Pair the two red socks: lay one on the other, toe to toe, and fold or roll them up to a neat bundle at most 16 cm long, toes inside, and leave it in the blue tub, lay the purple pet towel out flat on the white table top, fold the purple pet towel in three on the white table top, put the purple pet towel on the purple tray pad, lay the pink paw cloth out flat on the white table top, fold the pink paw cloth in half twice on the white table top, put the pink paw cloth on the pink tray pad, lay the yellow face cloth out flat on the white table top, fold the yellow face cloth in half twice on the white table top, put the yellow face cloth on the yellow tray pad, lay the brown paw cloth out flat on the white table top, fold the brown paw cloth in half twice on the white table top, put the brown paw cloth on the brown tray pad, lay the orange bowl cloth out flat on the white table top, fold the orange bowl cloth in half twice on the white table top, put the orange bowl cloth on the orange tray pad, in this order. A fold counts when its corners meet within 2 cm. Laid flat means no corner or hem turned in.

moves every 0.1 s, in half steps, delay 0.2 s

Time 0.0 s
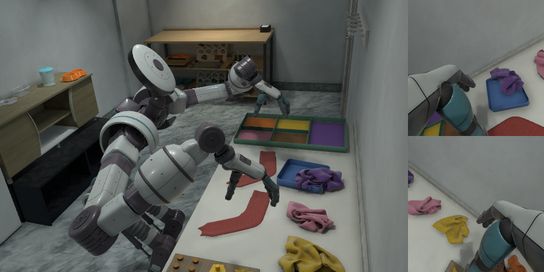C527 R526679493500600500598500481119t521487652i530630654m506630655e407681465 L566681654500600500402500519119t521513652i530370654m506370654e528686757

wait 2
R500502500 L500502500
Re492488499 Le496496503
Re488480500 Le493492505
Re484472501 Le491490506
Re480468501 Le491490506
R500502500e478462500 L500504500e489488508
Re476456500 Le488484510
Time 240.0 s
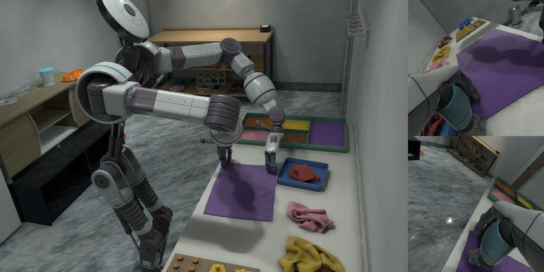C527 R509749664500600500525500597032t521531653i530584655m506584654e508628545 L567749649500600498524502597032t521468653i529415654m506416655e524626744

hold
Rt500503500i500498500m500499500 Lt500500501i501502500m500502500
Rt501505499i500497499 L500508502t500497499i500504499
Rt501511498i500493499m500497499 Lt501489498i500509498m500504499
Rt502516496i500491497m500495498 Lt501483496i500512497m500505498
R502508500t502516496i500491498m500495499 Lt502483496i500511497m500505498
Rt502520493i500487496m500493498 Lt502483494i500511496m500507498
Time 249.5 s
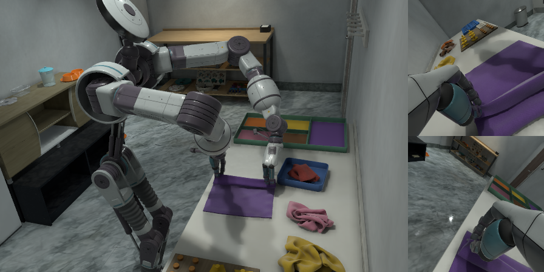C527 R500742624500600500525500597000t522551651i530571654m506567652e489615511 L558742605499600499524502597000t522451652i529431655m506433653e535619712

R499516492 L499518494
R499508496
R500506498
L500502500
hold
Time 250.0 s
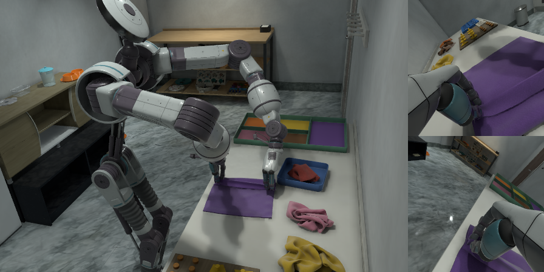C527 R500746622500600500525500597000t522551651i530571654m506567652e488617510 L557746603500600498524502597000t522451652i529430655m506433653e535622710

hold
R500502500t502521491i500483493m500497498 Lt503477490i500518492m500504498
Rt500502498i500498498m500509501 Lt501496497i501501497m500492500
Rt499479502i500516500m500520502 Lt500518501i501483500m500481502
Rt499471502i499520500m500524502 Lt500526502i501482500m500476502
Rt499469502i500522500 Lt499528502i500477501m500481501
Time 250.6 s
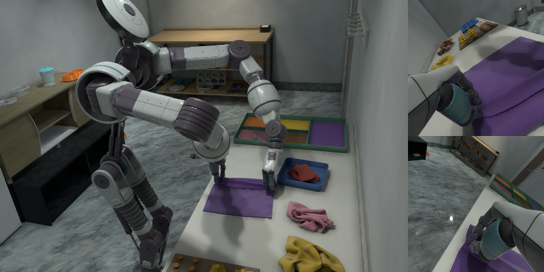C527 R500746622500600500525500597001t522551651i530572654m506571653e488617510 L557746603500600498524502597002t522451651i529429654m506429653e535622710

Ri500511500m500509500 Lt500514501i500488500m500490500
Rt500495500i500504500 Lt500504500i500495500
Rt500502500
hold
Ri500499500
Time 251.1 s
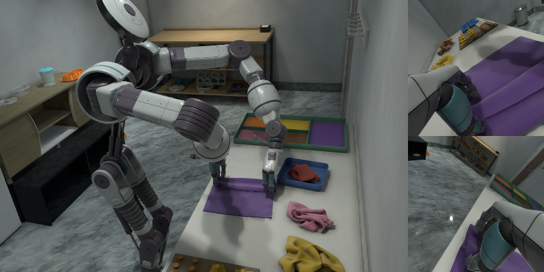C527 R500746622500600500525500597051t521522653i530594654m506593654e488617510 L557746603500600498524502597050t521477653i530407654m506407654e535622710

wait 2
R500492500500502500500t500503500i500498500m500498500 L500492500500502500500t500497500i500502500m500503500
R500480500500504500500t500504500m500499500 L500484500502504500500t500493499i500503500m500501500
R500468502500508500500t501513498i500492499m500496499e492482491 L500474500502506500500t500497500i500501500
R500464502500512500500t500501500i500499500m500498500 L500470500502506500500t500496500i500503500m500503500
R502472500500518500500t500502501i500497501m500496501 L500474502502508500500t500497500i500505500m500505500
R502482500500524500500t499500501i500498501m500496501 L502482502502510500500
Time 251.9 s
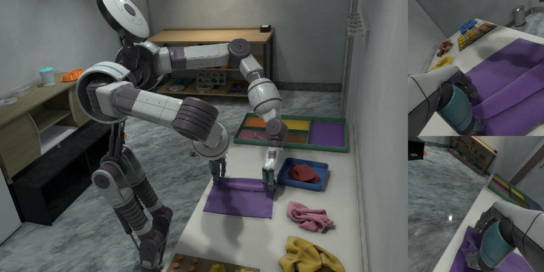C527 R500741622500600500529500596039t522530652i530588654m506591654e486615508 L557742603500600499527501596044t522473653i530409654m506408654e535619710

R502490498500528500500i500496500m500495500 L502490500500512500500t500497500i500505500m500504500
R504492497500532500500t500503499m500498499 L502494498500512500500t500497500i500502500m500501500
R504492497500534498500t501512498i500492499m500496499 L500494500500510500500t501487497i500508498m500504499
R502494500500534498500t500499500i500501500m501500500 L500494500500510500500t499500500i500501500m500502500
R502494500500536498500t500506499i500496499m500497500e475552484 L500494500500512500500t500496500i500503500
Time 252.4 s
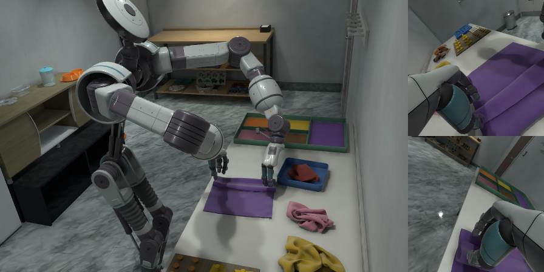C527 R501737622499600500551500586034t521531653i530585654m506585654e477627499 L558738603501600500536500593033t522468653i530415654m506414654e535618710

R502494500500536498500t499495501i500502500m500500501 L500494498500512500500t500491498i500507499m500504499
R502496500500534498500 L500494500500512502500t500503501i500498501m500500501
R500498500500534500500i500502501 L500496500500512502500i500496501
R500496500500534500500 L500496500500512500500m500498501
R502496500500534498500e499536508 L500496500502512500500
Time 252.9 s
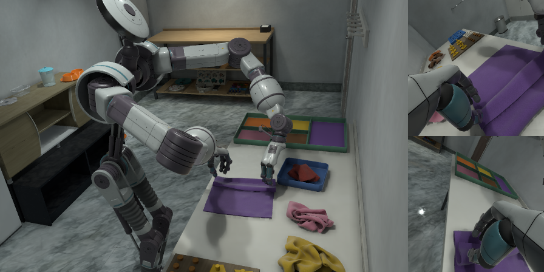C527 R501735621500600500576500565031t521533653i530583654m506584655e472639496 L558737603500600500546500589023t522462652i530420654m506417654e535620709

R502496500500534498500 L500496500502512500500
R500498500500534498500 L500496500500510500500
R500498500500534500500 L500496500500510500500
R500498502500534500500e514530522 L500496500500512500500
R500496502498534498500 L500498500500512500500
